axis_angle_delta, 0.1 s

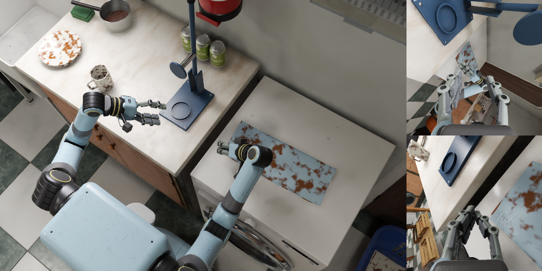R 527 -23 70, 3 74 -67, 63 -54 -56, 0. L 452 172 255, 58 -62 -53, 55 -19 82, 52. Camera 66 -386 1432, 31 30 -90, 58 -81 -7

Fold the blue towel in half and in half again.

right position: 0.0 0.0 0.0
left position: 0.0 0.0 0.0
